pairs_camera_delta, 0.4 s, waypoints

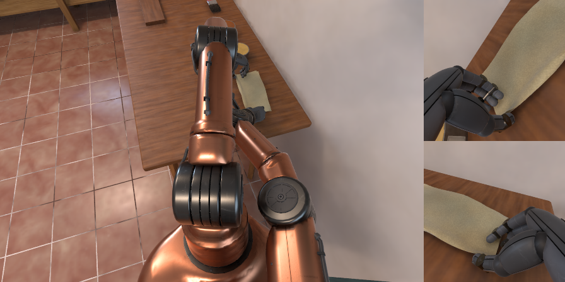R 149 -114 840, -10 -16 98, 98 -17 7, 13, tips 15 20 105, 13 55 105, 5 37 62, -8 34 55. L 114 -277 932, 2 48 88, -98 17 -7, 22, tips 13 -21 105, 17 -56 105, 4 -55 105, -10 -55 102. Camera 1474, 0 -50 -87

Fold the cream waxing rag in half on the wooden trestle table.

R: position x=+8 y=+1 z=+3 rotation rx=-0.1 ry=+0.0 rz=+0.0 grip=-12 thumb thumb_x=-2 thumb_y=+9 thumb_z=-1 index index_x=+0 index_y=-8 index_z=+0 middle middle_x=+0 middle_y=+0 middle_z=+0 ring ring_x=+0 ring_y=-1 ring_z=+0 | L: position x=+8 y=-1 z=+2 rotation rx=-0.1 ry=+0.0 rz=+0.0 grip=-13 thumb thumb_x=+0 thumb_y=-7 thumb_z=+0 index index_x=+0 index_y=+7 index_z=+0 middle middle_x=+0 middle_y=+7 middle_z=+0 ring ring_x=+0 ring_y=+8 ring_z=+0
